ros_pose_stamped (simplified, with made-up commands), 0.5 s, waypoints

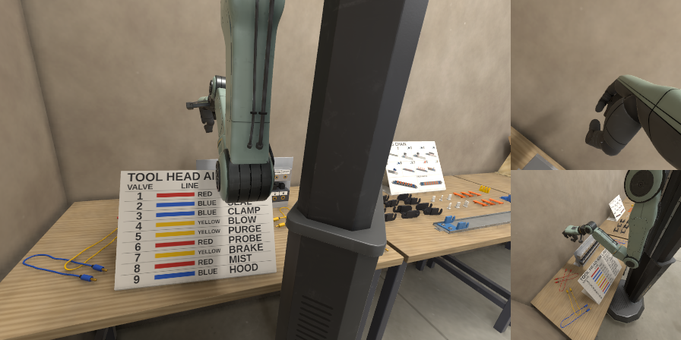R 433 -340 350, 33 -37 -87, 69 -53 49, 9, tips 22 37 128, 23 76 131, 8 53 90, -13 48 80. Base. Camera -136 386 491, 40 -86 -32, -89 -45 6
pose: {position: {x: 0.4333, y: -0.3397, z: 0.3499}, orientation: {x: 0.873, y: 0.415, z: 0.071, w: 0.246}}
gripper: {position: 0.0089}
thumb: {thumb_x: 0.0220, thumb_y: 0.0365, thumb_z: 0.1283}
index: {index_x: 0.0234, index_y: 0.0764, index_z: 0.1308}
middle: {middle_x: 0.0080, middle_y: 0.0525, middle_z: 0.0899}
ring: {ring_x: -0.0132, ring_y: 0.0484, ring_z: 0.0796}
base: {forward: 0.0000, left: 0.0000, turn_left: 0.000}

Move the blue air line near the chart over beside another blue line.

pose: {position: {x: 0.5068, y: -0.1758, z: 0.2610}, orientation: {x: 0.927, y: 0.359, z: 0.064, w: 0.092}}
gripper: {position: 0.0090}
thumb: {thumb_x: 0.0219, thumb_y: 0.0363, thumb_z: 0.1284}
index: {index_x: 0.0228, index_y: 0.0759, index_z: 0.1302}
middle: {middle_x: 0.0079, middle_y: 0.0533, middle_z: 0.0896}
ring: {ring_x: -0.0132, ring_y: 0.0483, ring_z: 0.0800}
base: {forward: 0.0001, left: 0.0000, turn_left: 0.000}
